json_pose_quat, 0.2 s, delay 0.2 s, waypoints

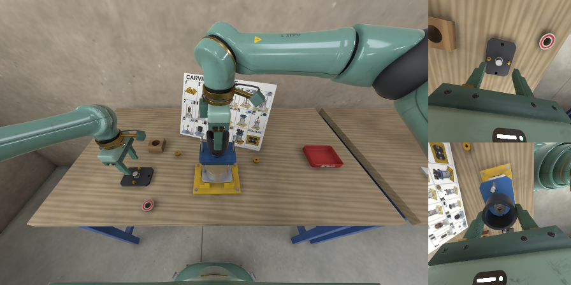R 452 -9 251, -1 0 -100, -100 0 1, 65. L 457 310 99, 0 0 -100, -100 1 0, 57. Base. Head 0 48. Camera 163 1 546, 67 0 -74, 0 -100 0
{"right": {"position": [0.452, -0.009, 0.251], "rotation": [0.003, 0.708, -0.706, -0.003], "gripper": 0.065}, "left": {"position": [0.457, 0.310, 0.099], "rotation": [0.000, 0.702, -0.712, -0.002], "gripper": 0.057}, "base": [0.000, 0.000, 0.000], "head": [0.001, 0.839]}

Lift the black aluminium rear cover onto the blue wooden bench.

{"right": {"position": [0.442, -0.029, 0.311], "rotation": [0.001, 0.709, -0.706, -0.002], "gripper": 0.055}, "left": {"position": [0.457, 0.260, 0.189], "rotation": [0.002, 0.681, -0.732, -0.003], "gripper": 0.038}, "head": [-0.003, 0.838]}
